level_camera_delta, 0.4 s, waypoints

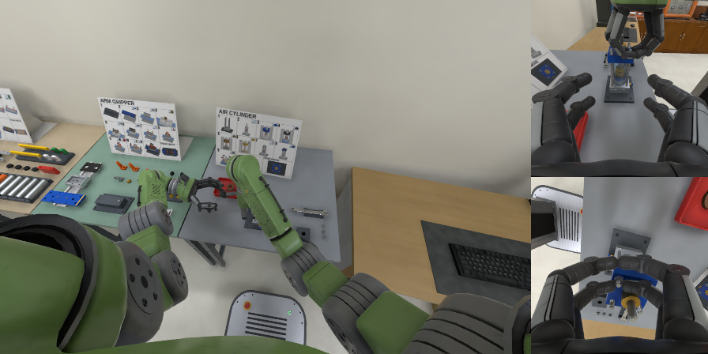R -62 681 338, 0 100 0, -12 0 99, 0, tips 18 -8 129, 18 6 129, -18 10 131, -18 -13 131. L -192 671 387, 96 26 -14, -14 0 -99, 72, tips 18 44 147, 18 -44 147, -18 -43 147, -18 44 146. Base. Camera 830, 0 81 59, 100 0 0

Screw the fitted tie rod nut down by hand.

R499500500500500500515t500493501i500510501m500506500r500498499 L500500500500500500499t500500500i500500500m500500500r500500501 B500500500
